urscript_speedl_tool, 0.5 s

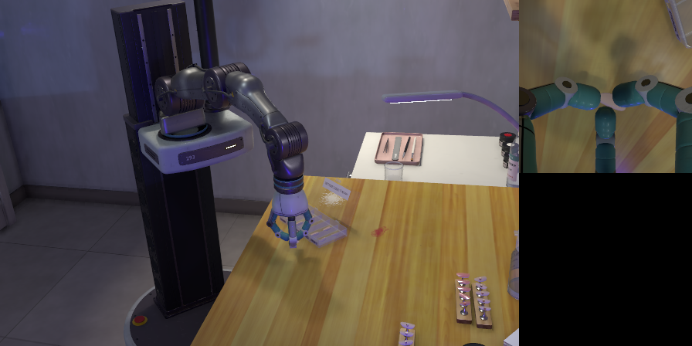R 17 668 1066, -1 100 1, 88 1 -48, 11, tips 0 -11 110, 11 6 111, -11 7 111. Camera 708, -3 43 90, 100 8 0

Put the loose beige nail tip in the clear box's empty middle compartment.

speedl(in_tool([0.101, -0.008, -0.022, 0.00, -0.01, -0.87]), a=5)
rq_move(255)
set_thumb([0.000, 0.000, 0.000])
set_index([0.000, 0.000, 0.000])
set_middle([0.000, 0.000, 0.000])
